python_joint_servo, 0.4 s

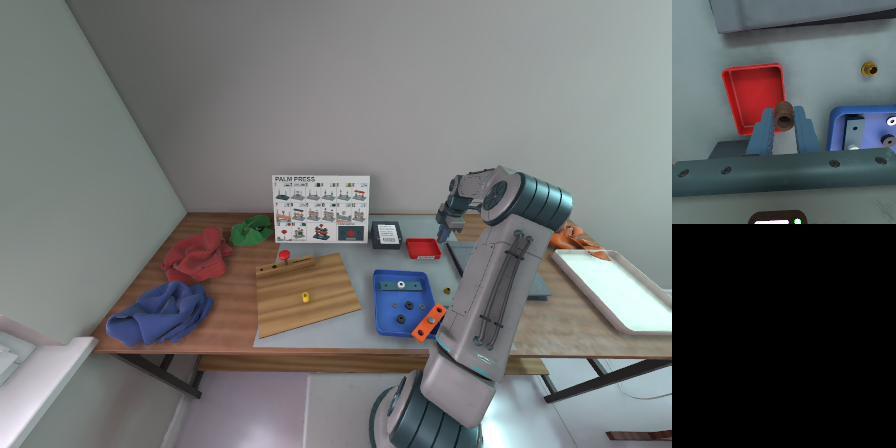R joints 36 47 19 77 -16 58 -104, 616 -256 941, 0 0 -100, -100 1 0, 20. Torso joints 536. Base. Head 0 42. Camera 7 150 1554, 74 0 -67, 0 -100 0
arm.servo_j([0.627, 0.822, 0.326, 1.350, -0.277, 1.017, -1.810])
arm.gripper.move(0.020)
torso.move(0.536)
base.move(0.000, 0.000, 0.000)
head.move(0.002, 0.734)

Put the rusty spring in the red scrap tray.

arm.servo_j([0.534, 0.993, 0.308, 1.161, -0.298, 1.027, -1.764])
arm.gripper.move(0.000)
